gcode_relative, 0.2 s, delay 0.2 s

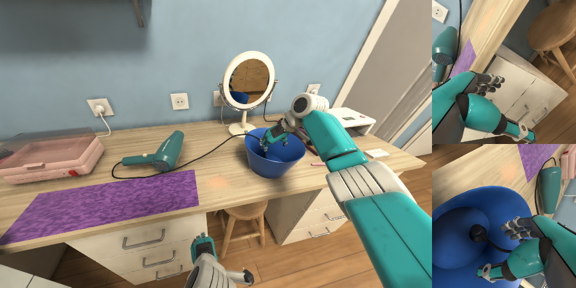R 464 -286 115, 29 -36 -89, 20 93 -32, 51, tips 10 0 82, 14 61 83, 2 61 83, -8 62 80, -18 62 71. L 253 -27 -17, 0 0 -100, -100 0 0, 63, tips 10 8 81, 14 -69 82, 3 -70 83, -8 -70 80, -19 -69 68. Head -12 37. Camera 140 -20 408, 78 -17 -60, -21 -98 0

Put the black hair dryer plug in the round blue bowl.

T1 G91 G1 X-23.1 Y10.4 Z36.3 A0.0 B0.0 C0.0 S61.6
T1 M100 (thumb) 0.0 -3.5 0.0
T1 M100 (index) 0.0 2.9 0.0
T1 M100 (middle) -0.1 2.5 0.0
T1 M100 (ring) 0.0 3.4 0.0
T1 M100 (little) -0.6 3.0 -1.1
